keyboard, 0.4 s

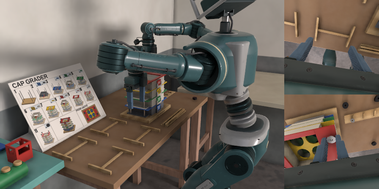R 32 365 1520, 2 100 -1, 49 0 87, 20. L -26 422 1137, 0 100 0, 50 0 87, 84. Base. Camera 584, 0 32 95, 100 0 0

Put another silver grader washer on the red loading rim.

R> f7 k1 z11
